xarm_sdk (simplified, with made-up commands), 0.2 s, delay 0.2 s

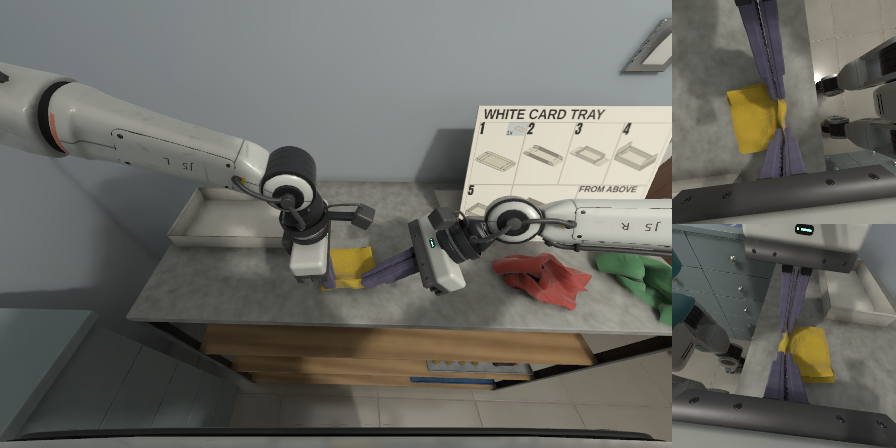R 373 -67 932, 1 70 -72, 100 -2 -1, 2. L 373 13 929, 1 -16 -99, -100 2 -1, 4. Base. Head 0 49. Camera 148 0 1355, 66 0 -75, 0 -100 0
right.set_servo_cartesian([372.9, -67.0, 932.1, -179.5, -44.2, 88.3])
right.set_gripper_position(15)
left.set_servo_cartesian([373.3, 13.0, 929.4, -179.5, -9.2, -91.1])
left.set_gripper_position(26)
base.move(0.0, 0.0, 0.0)
head.move(0.0, 48.6)

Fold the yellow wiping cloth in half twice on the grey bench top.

right.set_servo_cartesian([371.9, -67.0, 923.4, -179.5, -44.2, 88.3])
right.set_gripper_position(3)
left.set_servo_cartesian([372.9, 13.0, 920.7, -179.6, -9.1, -91.1])
left.set_gripper_position(0)
base.move(-0.1, 0.0, 0.0)
head.move(0.2, 48.5)
